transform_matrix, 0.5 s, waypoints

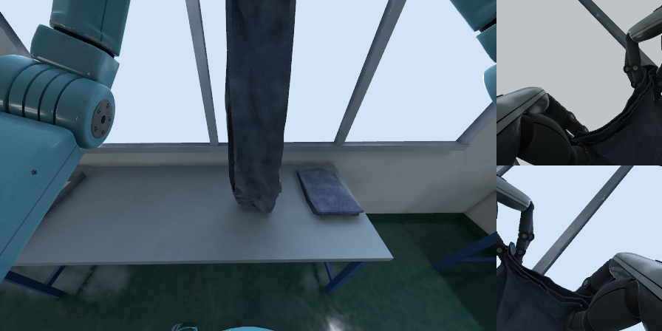R 650 -90 899, 61 40 -69, 62 29 72, 0, tips 14 36 126, 23 50 126, 3 52 126. L 652 41 898, 61 -40 -69, -63 30 -72, 0, tips 14 -39 124, 23 -52 126, 3 -48 124. Base. Head 0 40. Camera 101 0 822, 77 0 -64, 0 -100 0
right matrix: -0.490 0.624 0.608 0.650 0.869 0.293 0.399 -0.090 0.070 0.724 -0.686 0.899; gripper: 0.000; thumb: 0.014 0.036 0.126; index: 0.023 0.050 0.126; middle: 0.003 0.052 0.126
left matrix: -0.490 -0.627 0.605 0.652 -0.869 0.296 -0.397 0.041 0.070 -0.721 -0.690 0.898; gripper: 0.000; thumb: 0.014 -0.039 0.124; index: 0.023 -0.052 0.126; middle: 0.003 -0.048 0.124
base: 0.000 0.000 0.000
head: 0.000 0.699

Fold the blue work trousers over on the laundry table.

right matrix: -0.490 0.621 0.612 0.650 0.869 0.293 0.398 -0.091 0.068 0.727 -0.683 0.941; thumb: 0.017 0.058 0.118; index: 0.020 0.038 0.120; middle: 0.005 0.044 0.123
left matrix: -0.489 -0.626 0.607 0.652 -0.869 0.295 -0.396 0.041 0.069 -0.721 -0.689 0.940; thumb: 0.019 -0.068 0.111; index: 0.018 -0.030 0.115; middle: 0.005 -0.041 0.120
